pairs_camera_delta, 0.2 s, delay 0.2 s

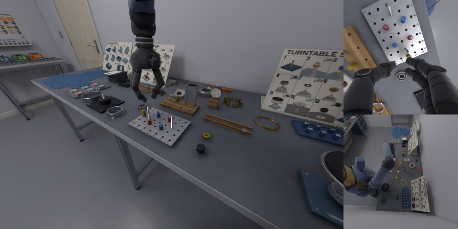R -100 -82 491, -4 84 53, -87 23 -43, 23, tips 0 -23 176, 15 22 178, -15 22 178. Base. Head -3 34. Camera 314, 0 -83 -56

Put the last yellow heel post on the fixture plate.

position x=+43 y=-23 z=+37 rotation rx=+0.6 ry=+7.1 rz=+3.4 grip=+1 thumb thumb_x=+0 thumb_y=+0 thumb_z=-1 index index_x=+0 index_y=+1 index_z=+0 middle middle_x=+0 middle_y=+0 middle_z=+0
